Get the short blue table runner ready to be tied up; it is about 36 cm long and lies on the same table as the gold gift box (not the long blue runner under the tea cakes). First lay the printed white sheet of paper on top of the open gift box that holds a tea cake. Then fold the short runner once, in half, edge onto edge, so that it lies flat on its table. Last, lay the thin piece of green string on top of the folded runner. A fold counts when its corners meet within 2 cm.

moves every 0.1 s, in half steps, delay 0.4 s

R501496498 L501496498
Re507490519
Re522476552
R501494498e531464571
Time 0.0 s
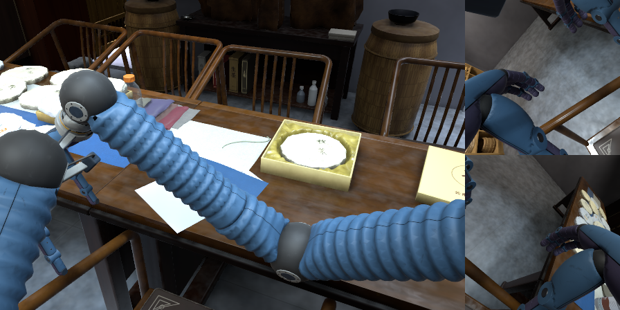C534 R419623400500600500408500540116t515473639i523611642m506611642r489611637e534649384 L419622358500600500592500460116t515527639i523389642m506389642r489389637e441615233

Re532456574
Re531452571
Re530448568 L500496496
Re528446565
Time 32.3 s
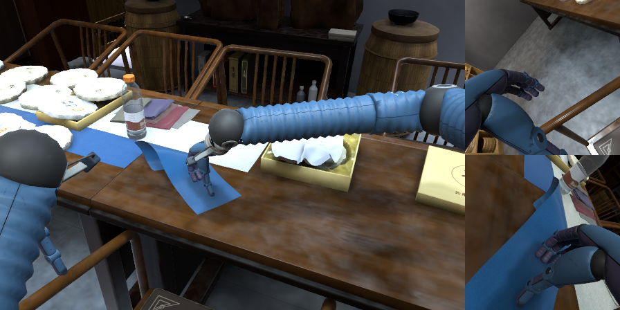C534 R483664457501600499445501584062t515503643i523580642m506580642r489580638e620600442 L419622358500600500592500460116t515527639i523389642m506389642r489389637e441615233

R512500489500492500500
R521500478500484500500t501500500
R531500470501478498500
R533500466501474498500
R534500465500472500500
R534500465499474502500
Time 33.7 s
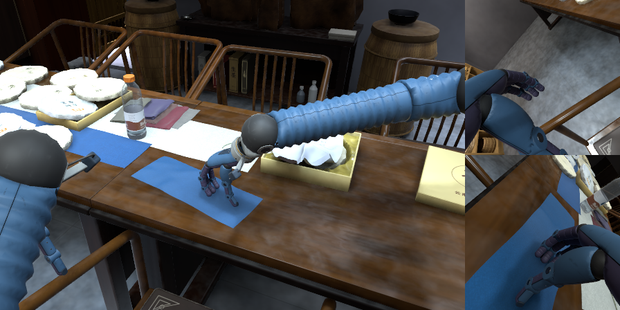C534 R496664444501600500418501557062t515503643i523580642m506580642r489580638e637587442 L419622358500600500592500460116t515527639i523389642m506389642r489389637e441615233

R515500483t500496499
R507500493498496499500t500495499
hold
hold
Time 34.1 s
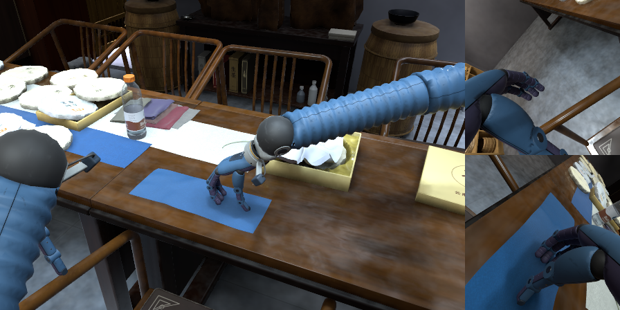C534 R503664438502600500409502541059t515506643i523580642m506580642r489580638e643580441 L419622358500600500592500460116t515527639i523389642m506389642r489389637e441615233

R494474501t500502500i501498500m500498500r500498500
R485452505t500506501i500495500m500495500r500495500
R463446514498500499500t500509501i500492500m500492500r500491500
R441456522498502496500t500511501i500490500m500490500r500494500
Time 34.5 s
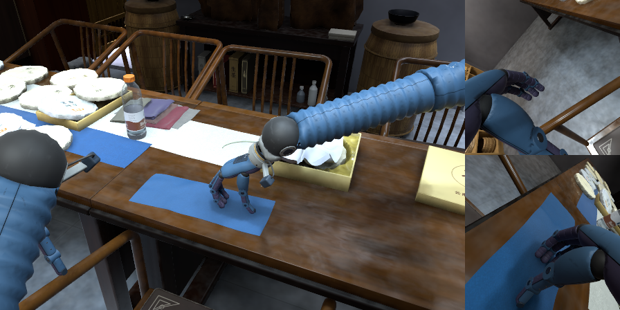C534 R505664436502600500407502536063t515502643i523580642m506580642r489580638e645578441 L419622358500600500592500460116t515527639i523389642m506389642r489389637e441615233

R428474528t500503501i500498500m500499500r500495500
R425490529t501514502i499493499m500496499r500495500
R437506525t500502500i500498500m500498500r500497500
R454514516t500503500m500498500r500498500
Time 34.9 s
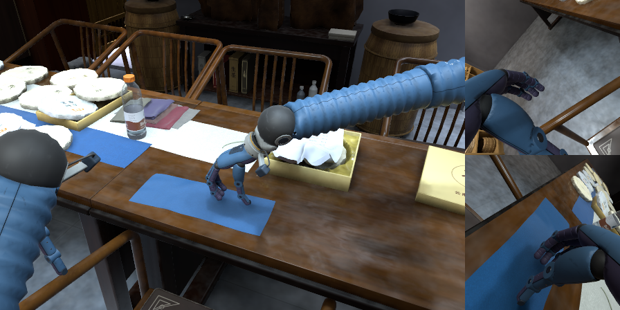C534 R501657437502600499407502536053t515507644i523575642m506575642r489575638e642579442 L419622358500600500592500460116t515527639i523389642m506389642r489389637e441615233

R477510507t500513500i500492498m500495499
Rt500499499i500499500m500498500
Rt500506500i500496499m500497499
R501496498500500500500t500491499i500504502m500501501
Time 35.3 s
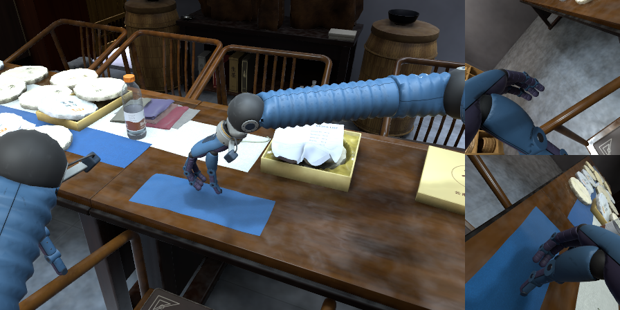C534 R486655444504600498407505536034t515519646i522567642m506569642r489568638e629591443 L419623359500600500591500460116t515527639i523389642m506389642r489389637e441615233

Ri500503501
hold
R501498498
R501510498
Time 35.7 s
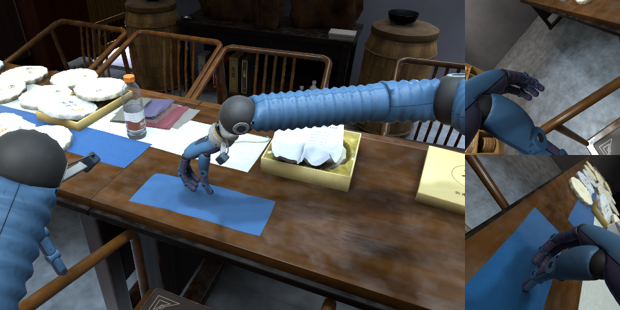C534 R483656445504600498407504536029t515521645i523564641m506566641r489568638e626594442 L419622358500600500592500460116t515527639i523389642m506389642r489389637e441615233

R501522498
R501526498
R501522498
R501514498
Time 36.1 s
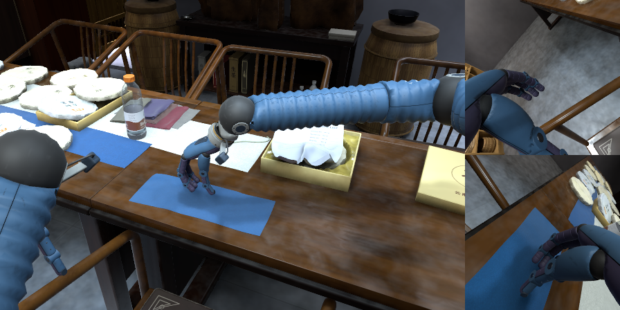C534 R483657445504600498407504536036t515516645i523567642m506567642r489568638e626594442 L419622358500600500592500460116t515527639i523389642m506389642r489389637e441615233

R499508497
R499502497
hold
hold
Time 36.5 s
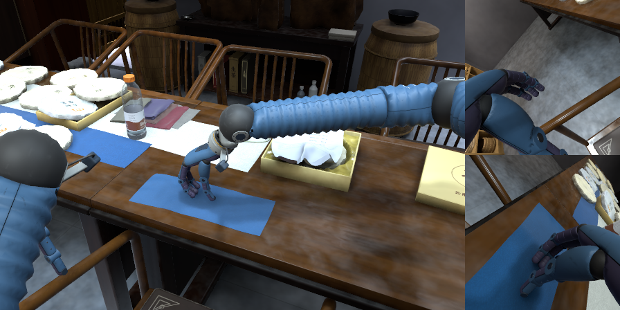C534 R483662445504600498407505536036t515516644i523567642m506567642r489568638e625596442 L419622358500600500592500460116t515527639i523389642m506389642r489389637e441615233

R502502497
R502504497
R502504497501500498500
R502506497
hold
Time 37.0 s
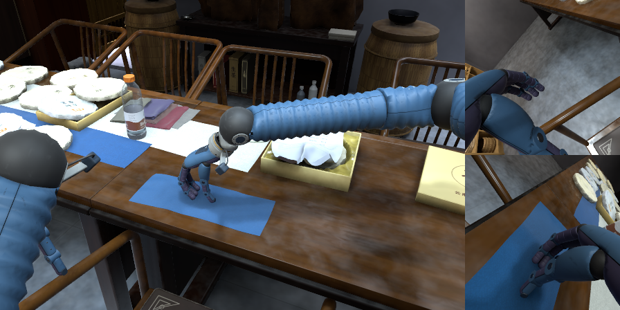C534 R482664445504600498407504536036t515515644i523566642m506567642r489568638e625596442 L419622358500600500592500460116t515527639i523389642m506389642r489389637e441615233

Rt500501500
Ri501501501
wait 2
Rt500504500i500497500m500497500r500496500
Rt500505500i500495500m500495500r500495500
Rt500505500m500495500r500494500
Rt500505500i500496500m500495500r500494500
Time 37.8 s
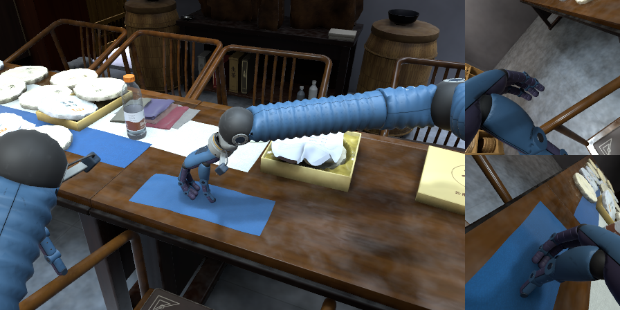C534 R482664445504600499407504537036t515516644i523566642m506567642r489568638e625596442 L419622358500600500592500460116t515527639i523389642m506389642r489389637e441615233

R501504498498500499500t500499500i500496500m500495500r500494500
R499506497t500499500i500496500m500495500r500494500
R499506497501500498500i500496500m500495500r500494500
R502504497501500498500i500496501m500495500r500494500
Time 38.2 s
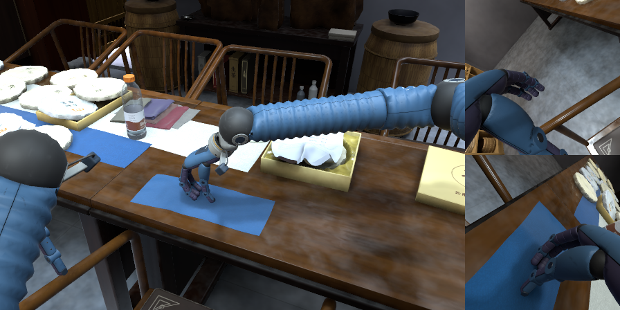C534 R483664445505600499407505537029t515518644i523562642m506562642r489562638e625596442 L419622358500600500592500460116t515527639i523389642m506389642r489389637e441615233

Ri500496501m500495500r500494500
Ri500496501m500495500r500494500
R502506497499500497500i500495500m500495500r500494500
Ri500495500m500495500r500494500
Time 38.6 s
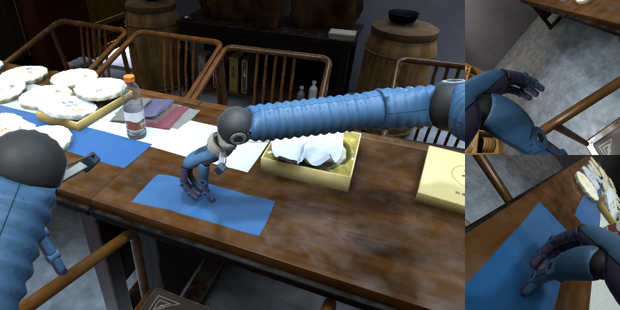C534 R482664445506600498407506537025t515516644i523557642m506556642r489555638e624597442 L419622358500600500592500460116t515527639i523389642m506389642r489389637e441615233

Ri500495500m500495500r500494500
Ri500496500m500495500
Ri500496500m500495500
Ri500495500m500495500
